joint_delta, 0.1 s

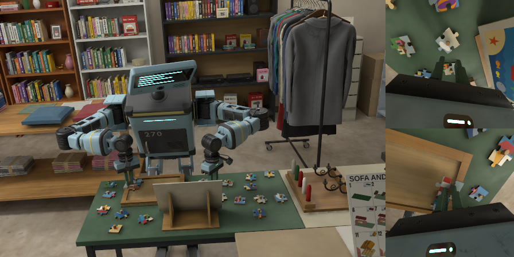R joints 120 38 -89 115 -92 91 -131, 454 -139 84, 0 0 -100, 48 -88 0, 11. L joints 126 53 -97 110 -89 85 -72, 493 259 77, 0 -1 -100, 78 -63 0, 26. Torso joints 330. Base. Camera 1976 233 962, -93 -3 -38, -1 100 -6

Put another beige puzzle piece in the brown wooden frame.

R488496490525485491470490 L496522496481494497459500 T501 B500500500
